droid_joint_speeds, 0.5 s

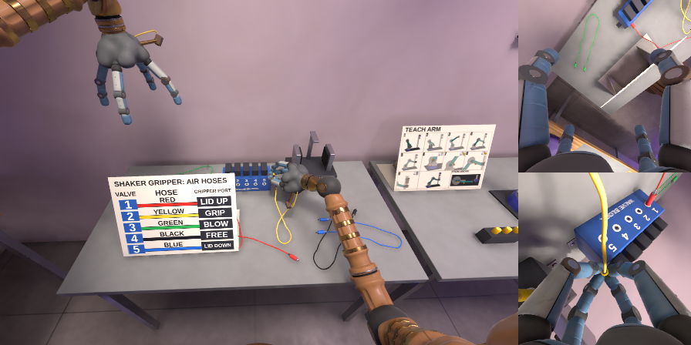R joints 48 20 -57 103 48 -54 -25, 810 -94 102, 69 59 -42, 37 21 90, 10, tips 0 -16 178, 14 6 176, -1 13 175, -13 -1 176. L joints 46 106 -78 76 -77 105 -57, 765 336 476, 0 0 -100, 0 -100 0, 195, tips 0 110 179, 110 0 179, 0 -110 179, -110 0 179. Torso joints 332. Base. Camera 120 -2 780, 72 -3 -70, -4 -100 0

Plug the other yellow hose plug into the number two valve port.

[0.02, -0.01, 0.00, 0.04, 0.00, -0.04, 0.00, 1.00, 0.000, 0.000, 0.000, 0.000, 0.000, 0.000, 0.000, 0.000, 0.000, 0.000, 0.000, 0.000, 0.00, 0.00, 0.00, 0.00, 0.00, 0.00, 0.00, 0.00, 0.000, 0.000, 0.000, 0.000, 0.000, 0.000, 0.000, 0.000, 0.000, 0.000, 0.000, 0.000, 0.000, 0.000, 0.000, 0.000]
